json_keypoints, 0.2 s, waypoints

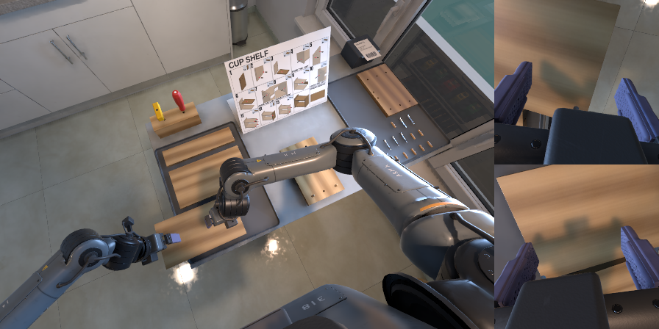R 302 30 85, 0 26 -97, 1 97 26, 94. L 304 248 59, -1 -15 -99, 1 99 -15, 94. Base. Camera 209 -21 833, 30 -13 -94, -40 -92 0
{"right": {"points": [301.5, -1.5, 201.0, 301.2, -24.9, 70.3, 302.5, 84.7, 100.0]}, "left": {"points": [305.3, 266.0, 178.0, 305.1, 304.4, 50.8, 303.8, 191.7, 68.0]}, "base": [0.0, 0.0, 0.000]}

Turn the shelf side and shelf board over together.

{"right": {"points": [300.6, -2.6, 201.2, 301.2, -25.7, 70.5, 301.3, 83.8, 100.4]}, "left": {"points": [305.1, 267.3, 177.1, 305.0, 304.4, 49.6, 303.6, 191.9, 67.8]}, "base": [0.1, 0.1, 0.000]}
